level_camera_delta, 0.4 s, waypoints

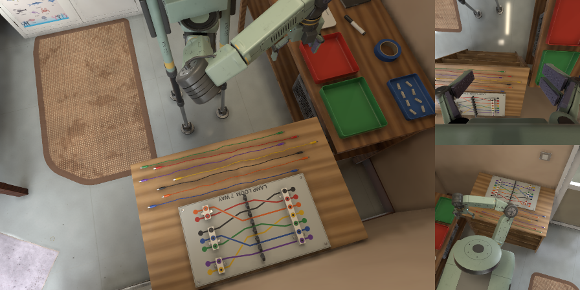R 240 720 552, 0 100 0, 95 0 31, 120. Base. Camera 1038, 0 95 32, 100 0 0

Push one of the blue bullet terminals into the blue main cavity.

R500500500500500500500 B557523474
